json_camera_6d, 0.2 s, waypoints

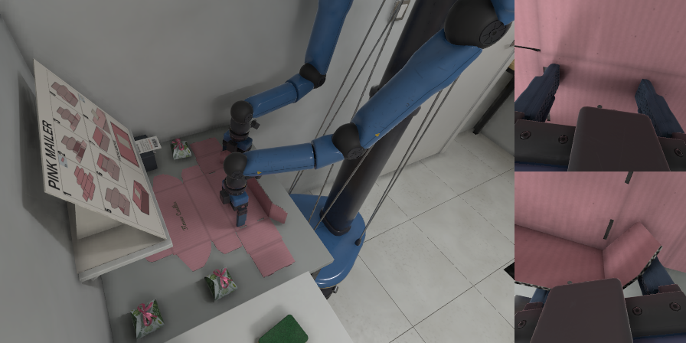R -85 -40 1160, -16 69 71, -84 -47 26, 72. L -78 132 1029, -9 66 74, -46 -69 56, 94. Base. Camera 875, 8 -66 -75
{"right": {"position": [-0.085, -0.040, 1.160], "rotation": [-0.512, 0.558, -0.652, -0.844, -0.467, 0.263], "gripper": 0.072}, "left": {"position": [-0.078, 0.132, 1.029], "rotation": [-0.881, 0.295, -0.370, -0.465, -0.686, 0.560], "gripper": 0.094}, "base": [0.000, 0.000, 0.000]}

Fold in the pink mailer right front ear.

{"right": {"position": [-0.089, -0.034, 1.156], "rotation": [-0.368, 0.624, -0.689, -0.916, -0.370, 0.155], "gripper": 0.061}, "left": {"position": [-0.073, 0.143, 1.045], "rotation": [-0.887, 0.293, -0.356, -0.454, -0.689, 0.564], "gripper": 0.094}, "base": [0.000, 0.000, 0.000]}
